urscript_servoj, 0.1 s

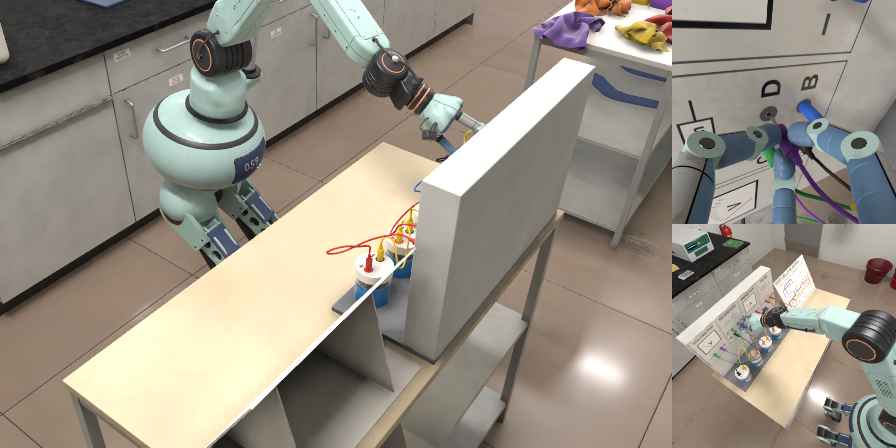R joints 18 24 90 -84 -24 -77, 705 -133 259, 87 12 -49, -49 43 -76, 10, tips 0 -11 144, 11 6 145, -12 8 145. Torso joints 205. Base. Camera 994 -1332 984, -36 70 -61, 88 48 2
servoj([0.3183, 0.4163, 1.5637, -1.4655, -0.4176, -1.3505])
rq_move(238)
set_thumb([0.000, -0.011, 0.144])
set_index([0.011, 0.006, 0.145])
set_middle([-0.012, 0.008, 0.145])
set_torso([0.205])
set_base([0.000, 0.000, 0.0000])

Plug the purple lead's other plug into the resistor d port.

rq_move(255)
set_thumb([0.000, -0.013, 0.144])
set_index([0.004, 0.006, 0.142])
set_middle([-0.006, 0.007, 0.142])
